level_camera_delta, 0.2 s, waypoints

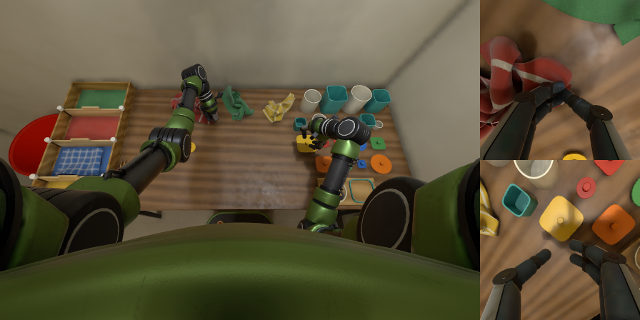R 288 723 368, 0 99 14, 70 10 -71, 26, tips 0 -22 146, 12 21 147, -12 21 147. L -142 818 539, -5 100 4, 68 6 -73, 0, tips 0 6 146, 12 -2 147, -12 -1 147. Base. Head 0 69. Camera 837, 0 93 36, 100 0 0

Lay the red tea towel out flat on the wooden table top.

R500500500t500500500i500500500m500500500 L500485500502500502500t500494498i500506497m500506498 B500500500 E500500
